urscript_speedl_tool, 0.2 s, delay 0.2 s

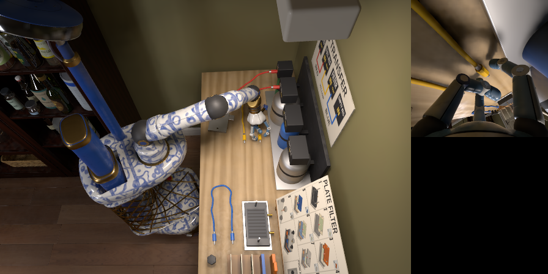R 176 1378 802, 16 91 -39, 36 -42 -83, 41, tips 0 28 102, 25 14 146, -25 14 147. Base. Camera 2154, -6 86 50, 100 7 0

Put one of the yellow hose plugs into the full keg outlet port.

speedl(in_tool([0.000, 0.000, 0.000, 0.00, 0.00, 0.00]), a=5)
rq_move(182)
set_thumb([0.000, 0.000, 0.000])
set_index([0.000, 0.000, 0.000])
set_middle([0.000, 0.000, 0.000])
set_base([0.000, 0.000, 0.00])
